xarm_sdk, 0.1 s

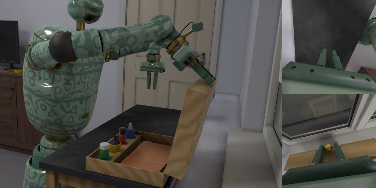R 748 -272 294, 76 0 -65, 1 -100 1, 32. L 444 126 182, 0 -1 -100, -100 0 0, 18. Base. Camera 822 -1076 394, -33 92 -19, 94 35 5
right.set_servo_cartesian([748.4, -272.1, 293.6, 179.1, -49.4, 1.2])
right.set_gripper_position(250)
left.set_servo_cartesian([444.0, 126.5, 182.5, -179.9, -0.8, -90.1])
left.set_gripper_position(136)
base.move(0.0, 0.0, 0.0)

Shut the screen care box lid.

right.set_servo_cartesian([748.2, -272.2, 294.0, 179.1, -49.4, 1.2])
right.set_gripper_position(95)
left.set_gripper_position(141)
base.move(-0.1, 0.0, 0.0)
